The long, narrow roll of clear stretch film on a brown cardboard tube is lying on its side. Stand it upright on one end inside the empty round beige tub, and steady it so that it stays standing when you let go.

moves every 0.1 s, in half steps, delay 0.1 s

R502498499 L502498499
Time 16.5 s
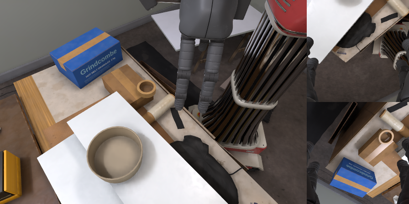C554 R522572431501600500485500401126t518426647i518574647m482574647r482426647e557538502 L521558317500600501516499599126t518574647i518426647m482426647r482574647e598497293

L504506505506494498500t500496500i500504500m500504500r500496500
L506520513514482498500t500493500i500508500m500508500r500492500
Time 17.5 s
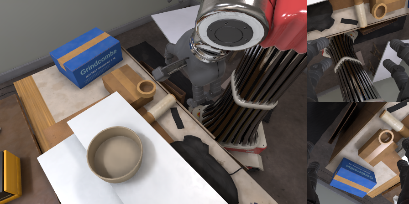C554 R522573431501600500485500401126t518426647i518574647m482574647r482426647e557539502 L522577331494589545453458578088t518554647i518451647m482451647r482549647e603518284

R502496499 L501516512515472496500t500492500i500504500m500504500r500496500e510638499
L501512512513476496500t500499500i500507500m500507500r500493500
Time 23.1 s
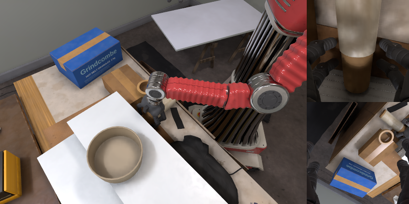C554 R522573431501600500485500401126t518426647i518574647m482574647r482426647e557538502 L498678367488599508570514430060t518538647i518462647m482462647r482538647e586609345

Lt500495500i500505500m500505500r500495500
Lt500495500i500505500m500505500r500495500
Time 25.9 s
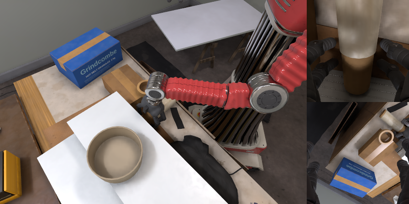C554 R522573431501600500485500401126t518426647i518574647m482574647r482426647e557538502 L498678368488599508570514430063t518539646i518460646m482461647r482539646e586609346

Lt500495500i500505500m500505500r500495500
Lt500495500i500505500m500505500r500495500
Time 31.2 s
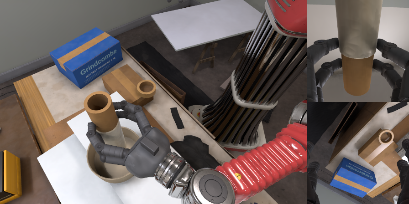C554 R522573431501600500485500401126t518426647i518574647m482574647r482426647e557539502 L478585308421502562438499421048t518531646i518468646m482470646r482530646e596592309

L500532500
L500544500
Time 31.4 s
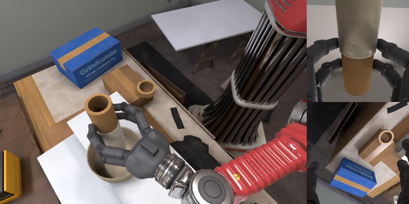C554 R522573431501600500485500401126t518426647i518574647m482574647r482426647e557539502 L478588308421503562438499421048t518531646i518468646m482470646r482530646e596592309

L500546500498500501500
L500542500
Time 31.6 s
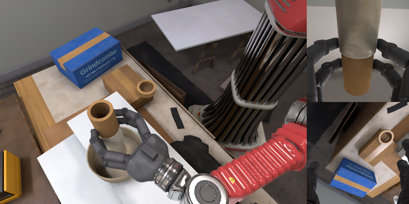C554 R522573431501600500485500401126t518426647i518574647m482574647r482426647e557539502 L478593308421503562438499421048t518531646i518468646m482470646r482530646e596593310

L502538499
L502534499
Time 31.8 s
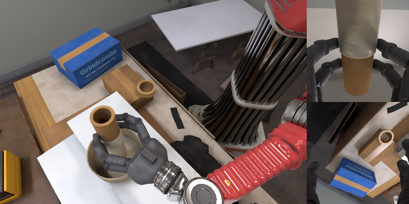C554 R522573431501600500485500401126t518426647i518574647m482574647r482426647e557539502 L478598308421503562438499421048t518531646i518468646m482470646r482530646e595594312

L502528499
L502522501
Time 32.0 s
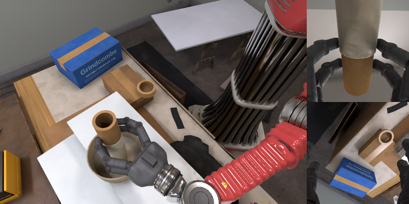C554 R522573431501600500485500401126t518426647i518574647m482574647r482426647e557539502 L478602308421503562438499421048t518531646i518468646m482470646r482530646e594594313

L502516501
L502512499
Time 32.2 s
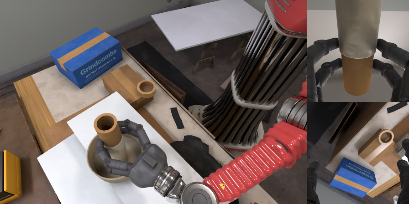C554 R522573431501600500485500401126t518426647i518574647m482574647r482426647e557539502 L478605308421503562438499421048t518531646i518468646m482470646r482530646e593594313

L502508499
hold
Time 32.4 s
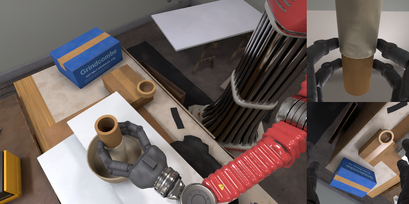C554 R522573431501600500485500401126t518426647i518574647m482574647r482426647e557539502 L478607308421503562438499421048t518531646i518468646m482470646r482530646e593595314

hold
L502500499t500476492i500535488m500534487r500467488
Lt500491498i500513497m500513497r500488497
Lt500501500i500500501m500500501r500500501
Li500499500m500499500r500501500
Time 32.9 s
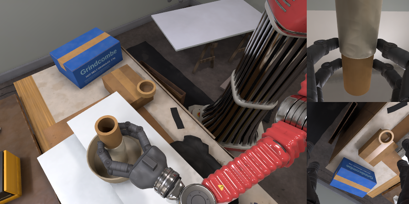C554 R522573431501600500485500401126t518426647i518574647m482574647r482426647e557539502 L478607308421503562438499421050t518533646i518467646m482469646r482531646e592594314

hold
Lt500501500i500500499m500500499
Lt500502500i500498500m500498500r500502500
Lt500507500i500494500m500493500r500508500
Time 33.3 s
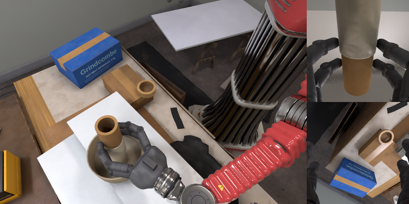C554 R522573431501600500485500401126t518426647i518574647m482574647r482426647e557539502 L478607308421503562438499421053t518534646i518465646m482467646r482532646e592595314

Lt500510500i500490500m500488500r500513500
Lt500511500i500489500m500487500r500514500
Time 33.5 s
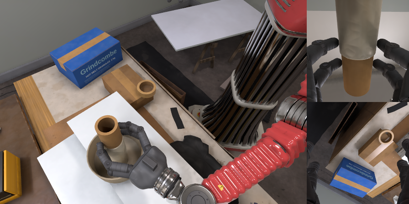C554 R522573431501600500485500401126t518426647i518574647m482574647r482426647e557539502 L478607308421503562438499421057t518536646i518463646m482465646r482534646e592595314

Lt500508500i500491500m500490500
Li500495500
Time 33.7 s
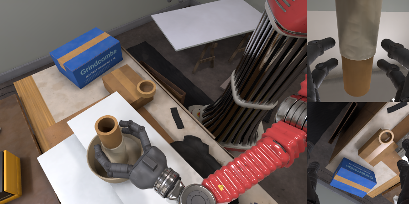C554 R522573431501600500485500401126t518426647i518574647m482574647r482426647e557539502 L478607308421503562438499421071t518543646i518457646m482457647r482543646e592595314

hold
hold
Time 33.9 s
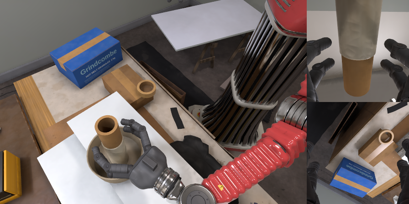C554 R522573431501600500485500401126t518426647i518574647m482574647r482426647e557539502 L478607308421503562438499421079t518547646i518452646m482452647r482547646e592595314

L506496498
L518494489
L534494474
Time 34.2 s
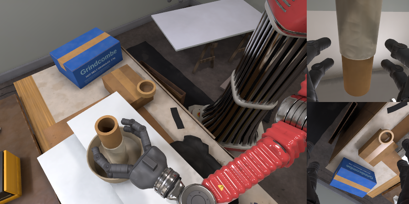C554 R522573431501600500485500401126t518426647i518574647m482574647r482426647e557539502 L478607308421503562438499421079t518548646i518452646m482452647r482548646e593595314

L549490459e531502485
L559486452e536500481
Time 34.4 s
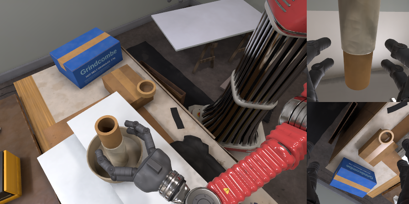C554 R522573431501600500485500401126t518426647i518574647m482574647r482426647e557539502 L481607305421503562438499421079t518548646i518452646m482452647r482548646e595595313

L563480451
L562474449
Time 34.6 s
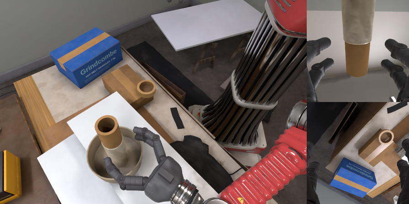C554 R522573431501600500485500401126t518426647i518574647m482574647r482426647e557539502 L488606300421503562438499421079t518548646i518452646m482452647r482548646e600595311

L558472455
L550474463
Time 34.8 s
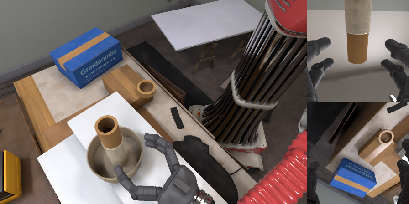C554 R522573431501600500485500401126t518426647i518574647m482574647r482426647e557539502 L494604295421503561438499421079t518548646i518452646m482452647r482548646e605594308

L537476471
L526480480
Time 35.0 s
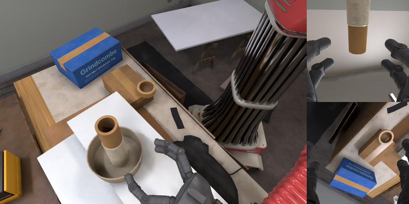C554 R522573431501600500485500401126t518426647i518574647m482574647r482426647e557539502 L500601290421503561438499421079t518548646i518452646m482452647r482548646e609593305

L514488490
hold
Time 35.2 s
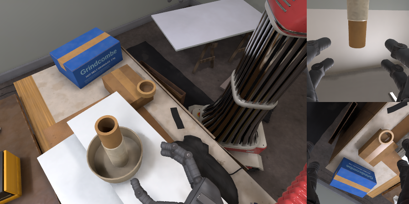C554 R522573431501600500485500401126t518426647i518574647m482574647r482426647e557539502 L503599288421503562438499421079t518548646i518452646m482452647r482548646e611592304

hold
hold
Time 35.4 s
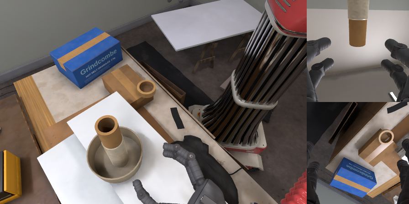C554 R522573431501600500485500401126t518426647i518574647m482574647r482426647e557539502 L503599288421503562438499421079t518548646i518452646m482452647r482548646e611592304

hold
hold
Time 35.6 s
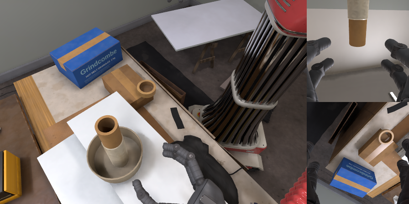C554 R522573431501600500485500401126t518426647i518574647m482574647r482426647e557539502 L503599288421503562438499421079t518548646i518452646m482452647r482548646e611592304

hold
hold
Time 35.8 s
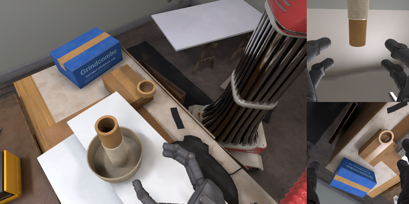C554 R522573431501600500485500401126t518426647i518574647m482574647r482426647e557539502 L503599288421503562438499421079t518548646i518452646m482452647r482548646e611592304

hold
hold
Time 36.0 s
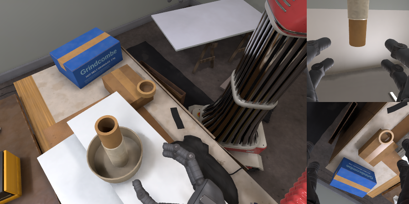C554 R522573431501600500485500401126t518426647i518574647m482574647r482426647e557539502 L503599288421503562438499421079t518548646i518452646m482452647r482548646e611592304

done
